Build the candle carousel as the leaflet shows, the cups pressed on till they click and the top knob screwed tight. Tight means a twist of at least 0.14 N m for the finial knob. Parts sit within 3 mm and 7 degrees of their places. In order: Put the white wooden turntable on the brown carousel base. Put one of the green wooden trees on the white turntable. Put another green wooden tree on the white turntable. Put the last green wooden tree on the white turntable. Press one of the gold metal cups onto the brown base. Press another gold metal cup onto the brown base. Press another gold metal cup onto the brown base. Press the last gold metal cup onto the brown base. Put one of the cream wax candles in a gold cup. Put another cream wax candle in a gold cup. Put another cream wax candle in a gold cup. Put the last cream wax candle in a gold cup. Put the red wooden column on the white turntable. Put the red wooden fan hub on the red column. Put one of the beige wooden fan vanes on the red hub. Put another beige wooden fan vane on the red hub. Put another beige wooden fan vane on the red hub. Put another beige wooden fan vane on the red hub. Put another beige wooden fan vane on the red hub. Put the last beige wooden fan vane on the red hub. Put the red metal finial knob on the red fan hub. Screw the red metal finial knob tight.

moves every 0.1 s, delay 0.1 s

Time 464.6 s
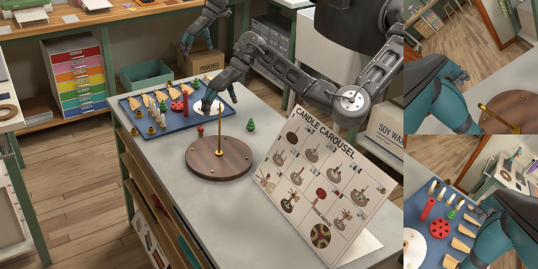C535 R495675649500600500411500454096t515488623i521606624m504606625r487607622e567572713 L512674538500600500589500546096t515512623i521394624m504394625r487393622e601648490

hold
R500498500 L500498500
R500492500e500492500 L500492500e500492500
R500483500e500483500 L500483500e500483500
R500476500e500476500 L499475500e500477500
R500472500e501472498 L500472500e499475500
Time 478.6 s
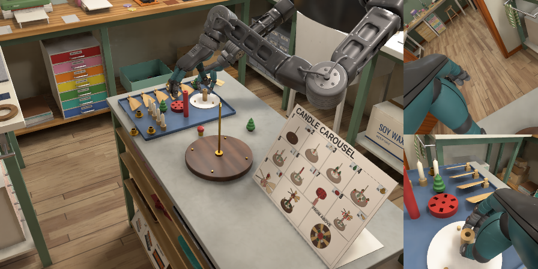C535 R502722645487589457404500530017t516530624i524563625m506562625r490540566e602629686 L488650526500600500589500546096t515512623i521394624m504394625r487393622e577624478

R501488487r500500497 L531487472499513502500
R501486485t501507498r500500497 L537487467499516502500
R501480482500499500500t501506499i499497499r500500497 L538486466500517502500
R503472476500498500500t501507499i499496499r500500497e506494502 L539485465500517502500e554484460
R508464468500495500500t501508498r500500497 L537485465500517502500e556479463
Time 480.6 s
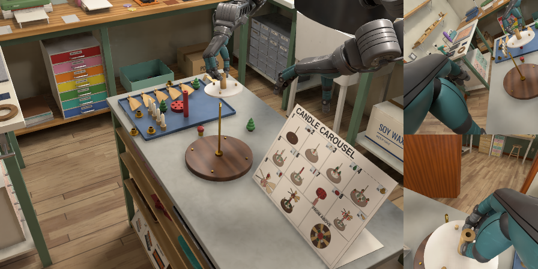C535 R515661565529589465422500437014t515532624i524562625m506560625r490542556e552635686 L559621458486598510579518441096t515512623i521394624m504394625r487393622e670566451

R493471455500484500500 L503499498500502500500
R493480459499488500500 L500500500
R494494466499492500500
R498511478500495500500
R499521487
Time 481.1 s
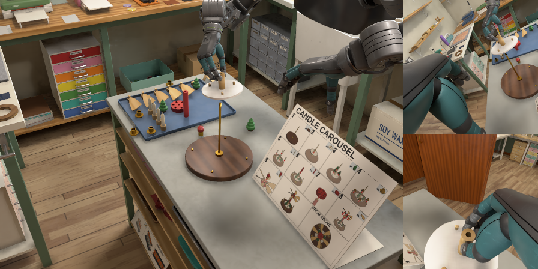C535 R513652545536589472439500421014t515532624i524562625m506560625r490542556e532642662 L560620457486598511577518438096t515512623i521394624m504394625r487393622e671566451

R500521495
R500514498499500500500
hold
hold
hold
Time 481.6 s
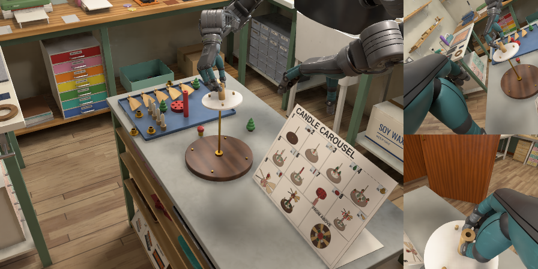C535 R513659543537589472440500420014t515532624i524562625m506560625r490542556e533644660 L561620457486598511577518438096t515512623i521394624m504394625r487393622e671566451

R500501500502500503500
R499503500503500506500
R500503499503500507500t502508497i498494498r500501499
R500502500503500505500
R500501500502500503500
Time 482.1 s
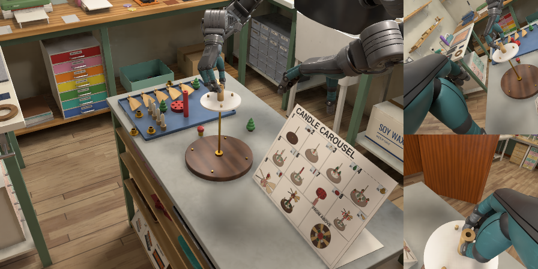C535 R512660543530592476440498420014t515532624i524562625m506560625r490543556e533644659 L561620457486598511577518438096t515512623i521394624m504394625r487393622e671566451

hold
hold
hold
R501501500499500502500
R502503500498500503500
R501505500
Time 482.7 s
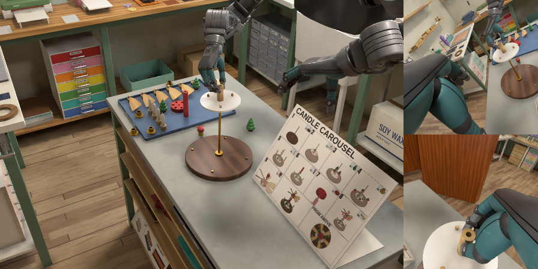C535 R512661543527593476440497420014t516532623i523562625m506559625r490543555e533644659 L560620457486598511577518438096t515512623i521394624m504394625r487393622e671566451

R500505500
R499504500t500508498m501498499
R500504500
hold
hold
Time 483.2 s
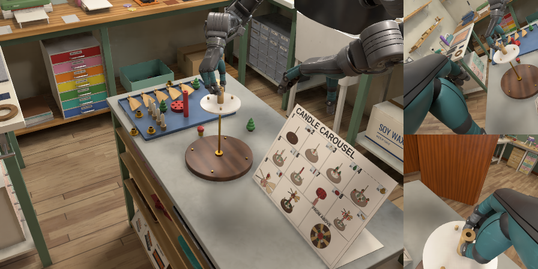C535 R512663543526593475440495420014t515531624i523562625m506559625r490543555e535644660 L561620457486598511577518439096t515512623i521394624m504394625r487393622e671566451

R500500500
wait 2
R500503500501500501500
R500506499
R500508499501500501500
R500507499
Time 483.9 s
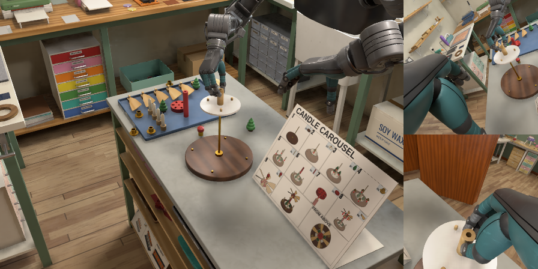C535 R512664543525594476440495420014t515531624i523561625m507560625r490543555e535645660 L561620457486598511577518438096t515512623i521394624m504394625r487393622e671566451

R500506500
hold
hold
hold
R500512500
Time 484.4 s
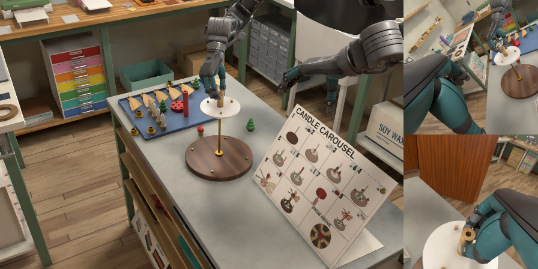C535 R512667543525594477440496420014t515531624i523561625m507559625r490543555e535645660 L561620457486598511577518439096t515512623i521394624m504394625r487393622e671566451

R500526501
R500537501
R499539500
R499541499499500499500
R500542499
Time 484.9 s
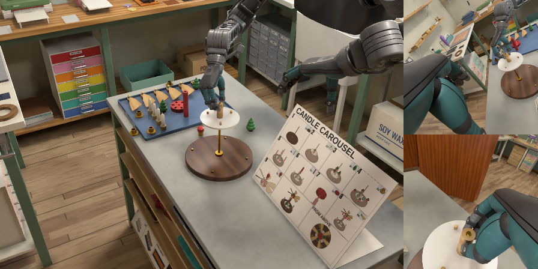C535 R512680543525594477440496420014t515531624i523561625m507559625r490543555e539646661 L560620457486598511577518438096t515512623i521394624m504394625r487393622e671566451

R500542500
R500541499t502509498i499495499m499497499
R499540500
R499538500499500500500t502508498i500496499m500498499
R500533500t502506499i500497499m500500499r500500501
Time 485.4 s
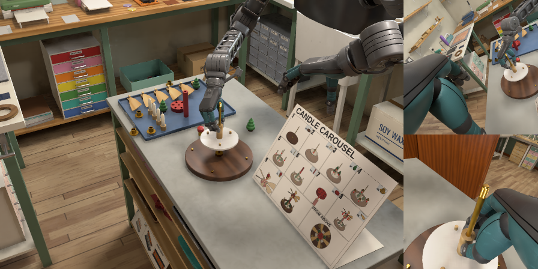C535 R512701543526594476440496420014t515531624i523561625m506559624r490543555e543649659 L561620457486598511577518438096t515512623i521394624m504394625r487393622e671566451

R500526500
R500519500
R500515500m500499501r500499501
R500508499
hold
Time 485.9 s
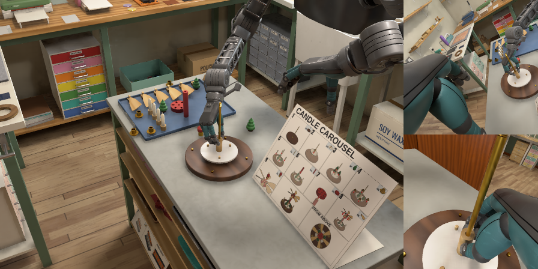C535 R512714543526593475440495420015t516531624i524562625m506559624r490543556e545650657 L561620457486598511577518438096t515512623i521394624m504394625r487393622e671566451

hold
Rt501505499m500499499
Rt500502500i500499500m500500499
R500499500t500499500i500501500m500501500
R500498500t500497500i500503500m500504501
R500497501t500495500i500505500m500506501
R499495501t500490500i500510500m500512501r500499504
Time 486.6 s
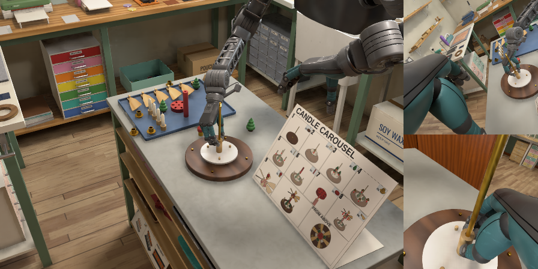C535 R512714543526593475440495420019t515529624i524564625m506561625r490542557e545650657 L561620457486598511577518439096t515512623i521394624m504394625r487393622e671566451

R497489503t500493500i500508500m500510500r500499505
R494481506t500498500i500504500m500505500r500499505
R493477517501500501500t500496500i500505500m500506500r500499505
R493480531502500502500t500496500m500505500r500499504
R498490548504499504500
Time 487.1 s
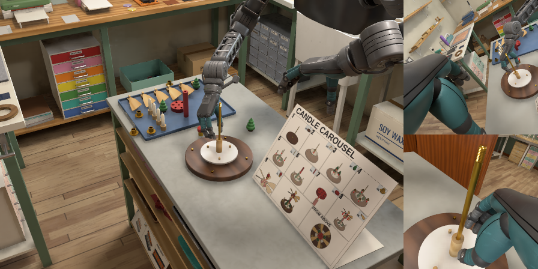C535 R510706547525594476440495420038t515521625i524574626m506573626r490540564e543648661 L560620457486598511577518439096t515512623i521394624m504394625r487393622e671566451

R504501560505498507500
R515507563506498509500r500500501
R526509559507498509500
R540509549507498509500
R551509540507498509500
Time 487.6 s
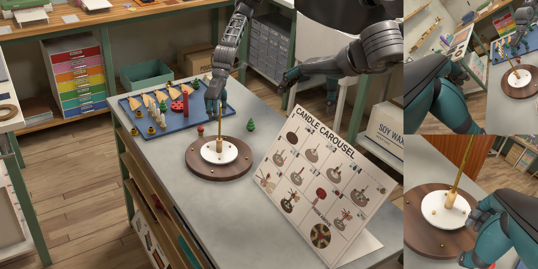C535 R516707577512598486443495418044t515518624i524576626m506576625r490540566e549635684 L560620457486598511577518439096t515512623i521394624m504394625r487393622e671566451

R560507527506498509500
R560506516506498508500
R551509508505499506500
R538513505503499504500
R522515503
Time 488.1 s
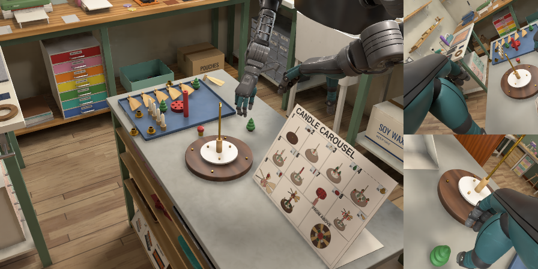C535 R544712588499600496446496416044t515518624i524576626m506576625r490540566e575630693 L561620457486598511577518439096t515512623i521394624m504394625r487393622e671566451

R510514502501500501500
R502508500
hold
R500500500
hold
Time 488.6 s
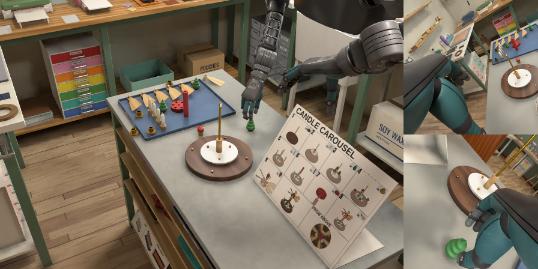C535 R548716589498600497446496416044t515518624i524576626m506576625r490540566e582632691 L560620457486598511577518439096t515512623i521394624m504394625r487393622e671566451

R500502500
R500511500
R500521500
R500525499
R499521500t500506500i500494500m500494500
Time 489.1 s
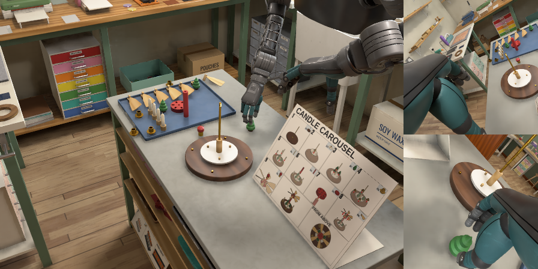C535 R548722589498600497446496416044t515518624i524576626m506576625r490540566e583633689 L561620457486598511577518438096t515512623i521394624m504394625r487393622e671566451

R499513500t500502500i500498500m500499500
R499506500t500507499i500497499m500497499r500500499
Rt500505500i500494500m500495500r500501500
Rt500504500i500495500m500495500r500500501
Rt500503500m500496500r500500501
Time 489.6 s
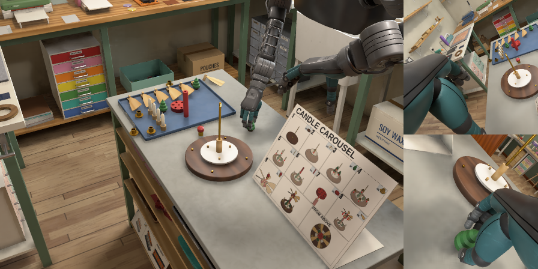C535 R548727588498600497447496416031t515524624i524570625m506571625r490540566e583636687 L561620457486598511577518438096t515512623i521394624m504394625r487393622e671566451

Rt500504500i500495500m500495500
Rm500495500
Rt500503500
R500500500i499499499m500499499r500500499
Rt500507498i499498499m500498498r500500497
Rt501511497i499496499m500496498
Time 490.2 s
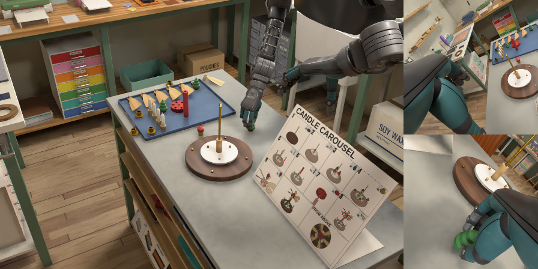C535 R547727588498600497446496416024t515527625i524565626m506566626r490540566e583636687 L560620457486598511577518439096t515512623i521394624m504394625r487393622e671566451

Rr500500497
Rt501510498i500494499m500494499r500500497
Rr500500497
R500495500i499494498m500494498r500500497
R499488499r500500497
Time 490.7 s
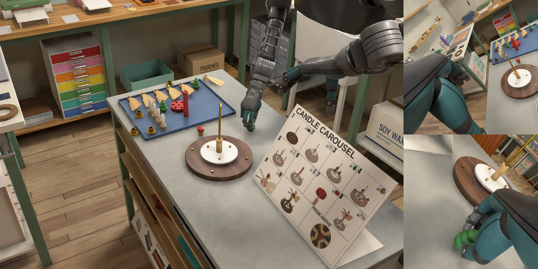C535 R547727588498600497446496416022t515529624i524564626m506566625r490540561e583636687 L560620457486598511577518438096t515512623i521394624m504394625r487393622e671566451

R495475496
R490464492t501511497r500501497
R478463480
R466470468
R458481459499500501500r500501499
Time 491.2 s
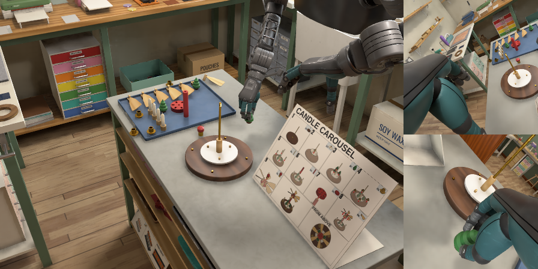C535 R543714585498600497446496416021t515528624i524564625m506565625r490541557e578634689 L561620457486598511577518439096t515512623i521394624m504394625r487393622e671566451

R457489458
R456495459
R454496459499500501500
R456499461
R460501463
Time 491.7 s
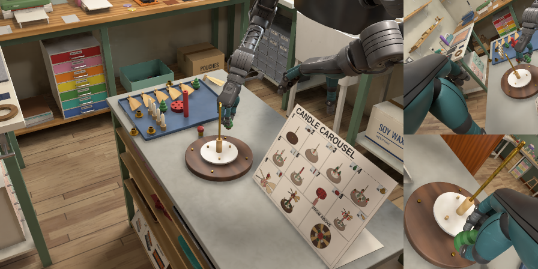C535 R520708564497600496446495416021t515529624i524564625m506566625r490542556e562647672 L560620457486598511577518438096t515512623i521394624m504394625r487393622e671566451

R466503468
R474506475
R484508484
R492508492
R496505497
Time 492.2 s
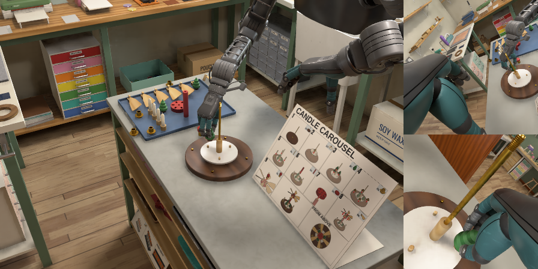C535 R505710549496600496446495416021t515529624i524564625m506566625r490542556e552653656 L560620457486598511577518438096t515512623i521394624m504394625r487393622e671566451

hold
hold
hold
R501503500501500503500
R501505499501500505500
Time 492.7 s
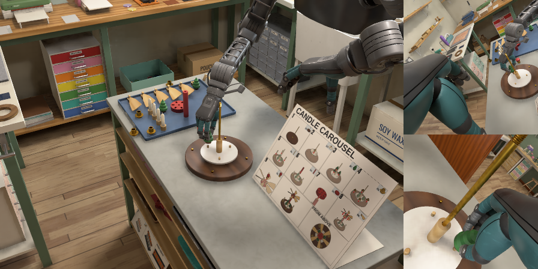C535 R504711548496600496446494416021t515529624i524564625m506566625r490542556e551653655 L560620457486598511577518439096t515512623i521394624m504394625r487393622e671566451

R502507498501500504500
R500507499
R500506499
R500506500
R500507499
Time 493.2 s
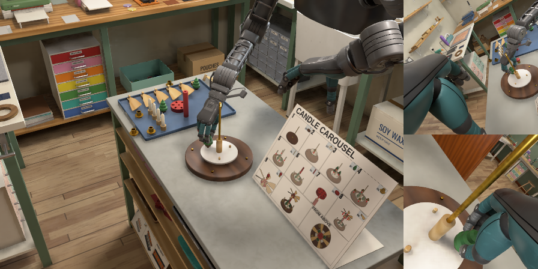C535 R504715548491600497447493416021t515529624i524564625m506566625r490542556e553654653 L560620457486598511577518438096t515512623i521394624m504394625r487393622e671566451

R499508499
hold
R500502500t500511497i500496499r500501499
hold
hold
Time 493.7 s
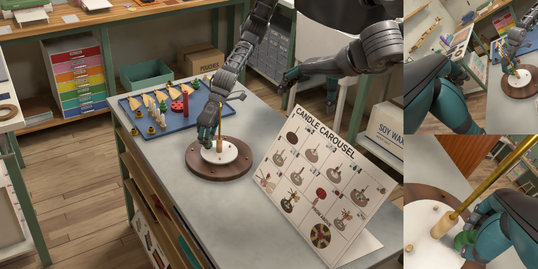C535 R504717548491600497447493416021t515529624i524564625m506566625r490543556e554654652 L560620457486598511577518438096t515512623i521394624m504394625r487393622e671566451

hold
Rt500508498i499497499m500495498
R500499500t500503500i500499500m500498500
R500498501t500499500i500501500m500501500
Rt500497500i500503500m500503500
R500498500t500495500i500505500m500505500e496498502
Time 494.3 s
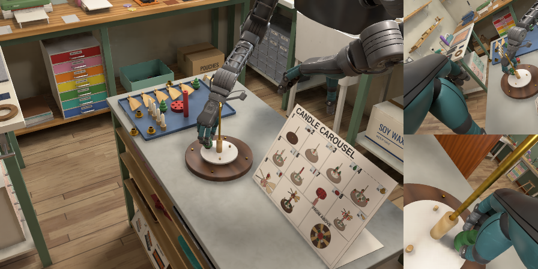C535 R504717548491600497447493416024t515527625i524565625m506567626r490543555e554654653 L561620457486598511577518439096t515512623i521394624m504394625r487393622e671566451

R501495500t500489500i500511500m500511500r500498505
R500484501500499500500t500491500m500508500r500499505
R499473505500498500500t500494500r500499505
R492467516501495501500i499502500r500499506
R485470529502491501500
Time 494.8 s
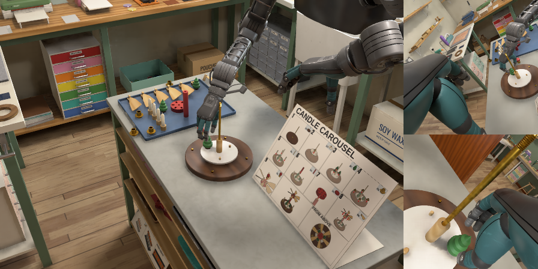C535 R503709549491600497448492415044t515517624i524576625m506577625r490542561e551653655 L561620457486598511577518438096t515512623i521394624m504394625r487393622e671566451

R477481542502485502500r500499504
R472492550502480503500
R470502554502478504500r500500501
R469506553501477504500
R470507550501478503500
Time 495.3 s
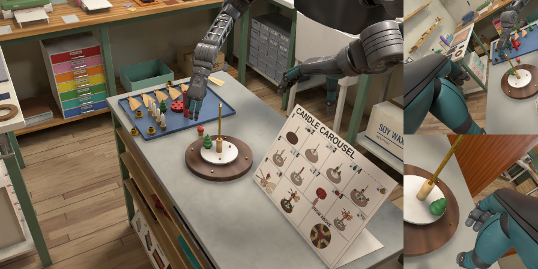C535 R491703572486599497477494403045t515517624i523576625m506577625r490540566e536635676 L560620457486598511577518439096t515512623i521394624m504394625r487393622e671566451

R471505547501480503500
R473506544501482504500
R474508543500482504500e497486508
R474509543500481503500
R472508546500479503500
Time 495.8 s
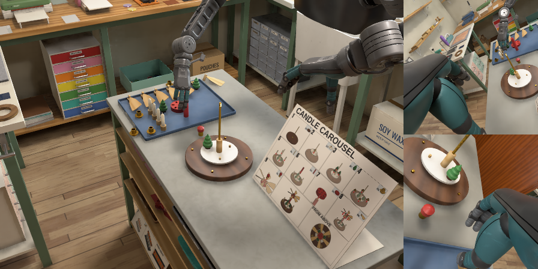C535 R477706596481598493512495401045t515517624i523576625m506577625r490540566e526617685 L560620457486598511577518439096t515512623i521394624m504394625r487393622e671566451

R469507549499478504500
R470508549499480504500
R473510545499484504500
R478512536500489503500
R484513527500494501500
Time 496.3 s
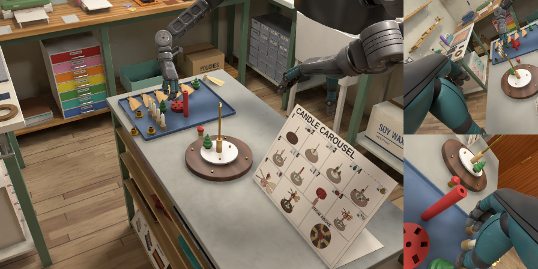C535 R462711620479596485544495410045t515517624i523576625m506577625r490540566e526619684 L560620457486598511577518439096t515512623i521394624m504394625r487393622e671566451

R490512515
R495510508
R498506502
hold
hold
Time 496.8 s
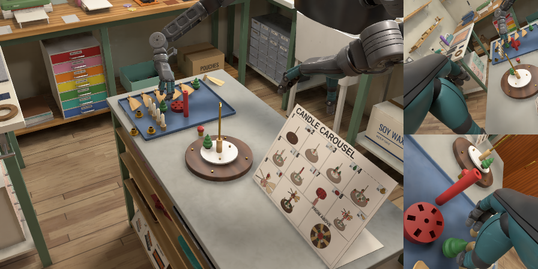C535 R459715626479596484547495412045t515517624i523576625m506577625r490540566e525623679 L561620457486598511577518438096t515512623i521394624m504394625r487393622e671566451

R500502500
R498512499
R497523497501500501500
R497525495
R497520496t500506500i500494500m500494500
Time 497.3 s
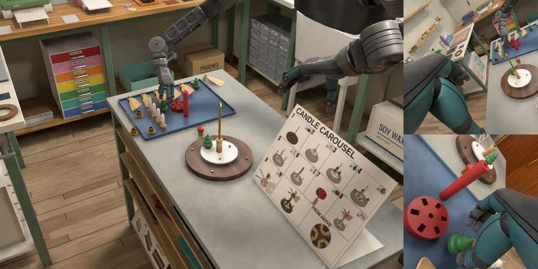C535 R458722625478596485547496412045t515517624i523576625m506577625r490540566e524626675 L560620457486598511577518438096t515512623i521394624m504394625r487393622e671566451

R498512499t500512500i500488500m500488500
R499506499t500512500i500488500m500488500
Rt500504499i500499499m500498499
Rt500499500i500499500m500499500
Rt500504499i500498500m500497499
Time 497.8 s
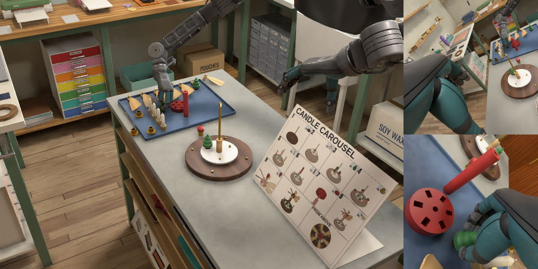C535 R457726624478596485547497412026t515526624i524567625m506567625r490540566e523630670 L560620457486598511577518438096t515512623i521394624m504394625r487393622e671566451

Rt501508499i500494500m500494499r500500498
R500499500t501512497i499494498m500494498r500500497
R500494500
R500486500t501511497i499495499m499493498r500500497
R500471502r500500497e500482522
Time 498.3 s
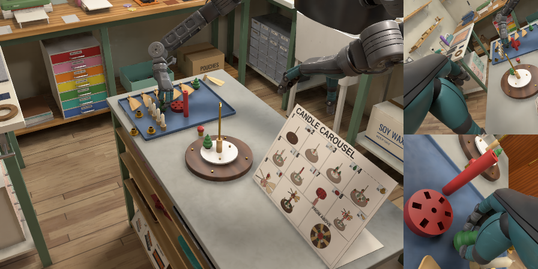C535 R457724624478596485547497412022t515528624i523564625m507566625r490540563e523629671 L561620457486598511577518439096t515512623i521394624m504394625r487393622e671566451

R500457502e501473529
R502446501500501500500r500500497e503466534
R506442497499502499500e505462534
R512443496499503499500
R517449495499503500500t500511498r500501498
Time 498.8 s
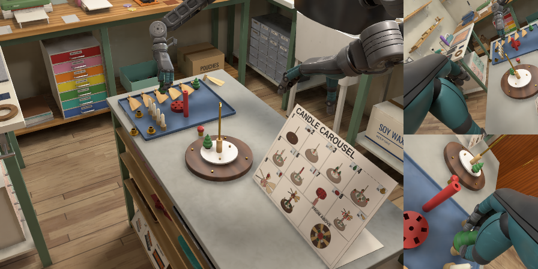C535 R459700624478596485545497411021t515528624i523564625m506565625r490541559e525615685 L561620457486598511577518439096t515512623i521394624m504394625r487393622e671566451

R528467491499503500500
R537486485499503499500
R547501480499504499500r500501499
R552508476499504500500t500509497i500496499
R554512472500504500500t500508498i500497499m501495498r500501499
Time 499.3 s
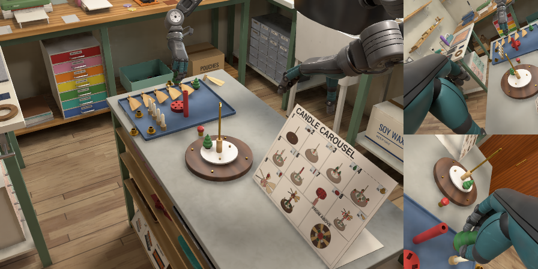C535 R476689617477596486539496408021t515528625i523564625m506565626r490542557e529597697 L560620457486598511577518439096t515512623i521394624m504394625r487393622e671566451

R551513466500504500500
R548513462499504500500
R545513459499504500500t500510497m500494498
R542512456499504500500i499497499
R539512453499504500500t500511497i499496499
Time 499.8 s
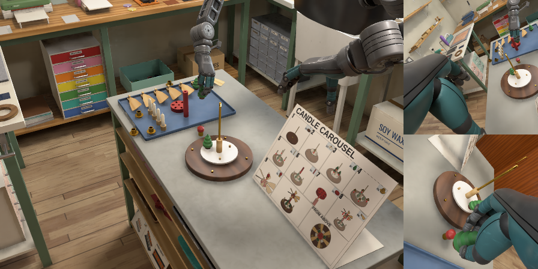C535 R501696598476596488532496405022t515528624i524564625m507565625r490543556e530600697 L560620457486598511577518438096t515512623i521394624m504394625r487393622e671566451

R535512450500504500500
R532512447500504500500m499493497
R527511445500504500500
R523512445500504500500
R518511446500503500500
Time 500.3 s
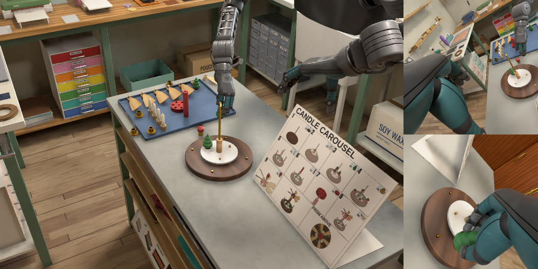C535 R518702571475596489526496403021t515528624i523563625m506565625r490543556e537627685 L561620457486598511577518438096t515512623i521394624m504394625r487393622e671566451

R515510449500502501500
R511511458500501501500
R509515468500501500500
R504514481
R502512491
